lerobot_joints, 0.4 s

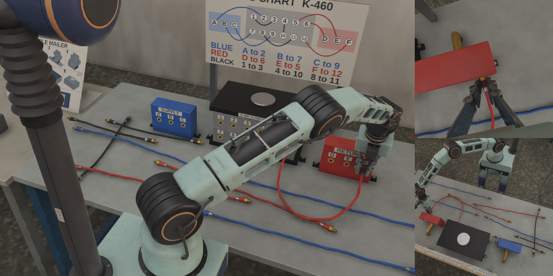R joints 42 66 15 53 -6 49 -33, 647 -386 926, 26 0 -96, -1 -100 0, 16. Torso joints 437. Base. Camera -427 -262 1782, 74 29 -61, 37 -93 0
{"j1.pos": 42.2, "j2.pos": 65.8, "j3.pos": 15.4, "j4.pos": 53.4, "j5.pos": -6.4, "j6.pos": 49.3, "j7.pos": -33.2, "grip.pos": 11, "t1.pos": 436.7, "forward.pos": 0.0, "left.pos": 0.0, "turn_left.pos": 0.0}

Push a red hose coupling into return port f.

{"j1.pos": 42.3, "j2.pos": 65.3, "j3.pos": 15.4, "j4.pos": 54.2, "j5.pos": -6.4, "j6.pos": 49.0, "j7.pos": -33.2, "grip.pos": 22, "t1.pos": 436.8, "forward.pos": -0.3, "left.pos": 0.1, "turn_left.pos": 0.0}
